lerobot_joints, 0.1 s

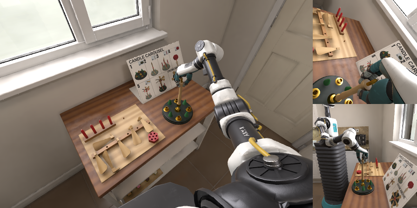R joints 40 38 64 64 -90 -62, 541 -450 1016, 4 0 -100, 64 77 3, 7, tips 15 36 124, 24 59 125, 6 56 125, -10 42 56, -22 42 51. Torso joints 461. Base. Head -28 49. Camera 61 -43 1560, 58 -31 -75, -47 -88 0
{"j1.pos": 40.2, "j2.pos": 38.0, "j3.pos": 64.1, "j4.pos": 64.0, "j5.pos": -89.6, "j6.pos": -62.0, "grip.pos": 7, "thumb_x.pos": 15.5, "thumb_y.pos": 36.3, "thumb_z.pos": 124.0, "index_x.pos": 23.7, "index_y.pos": 59.4, "index_z.pos": 125.2, "middle_x.pos": 6.0, "middle_y.pos": 56.5, "middle_z.pos": 125.2, "ring_x.pos": -9.9, "ring_y.pos": 42.2, "ring_z.pos": 56.1, "little_x.pos": -21.9, "little_y.pos": 42.0, "little_z.pos": 51.2, "t1.pos": 460.6, "forward.pos": 0.0, "left.pos": 0.0, "turn_left.pos": 0.0, "pan.pos": -27.9, "tilt.pos": 48.7}

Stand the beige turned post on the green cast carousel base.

{"j1.pos": 40.1, "j2.pos": 38.2, "j3.pos": 63.9, "j4.pos": 63.9, "j5.pos": -89.5, "j6.pos": -62.2, "grip.pos": 0, "thumb_x.pos": 15.5, "thumb_y.pos": 51.4, "thumb_z.pos": 118.9, "index_x.pos": 21.9, "index_y.pos": 50.6, "index_z.pos": 122.2, "middle_x.pos": 5.9, "middle_y.pos": 47.5, "middle_z.pos": 120.2, "ring_x.pos": -10.7, "ring_y.pos": 43.0, "ring_z.pos": 56.1, "little_x.pos": -21.4, "little_y.pos": 41.3, "little_z.pos": 51.5, "t1.pos": 460.6, "forward.pos": 0.0, "left.pos": -0.1, "turn_left.pos": 0.0, "pan.pos": -27.8, "tilt.pos": 48.7}
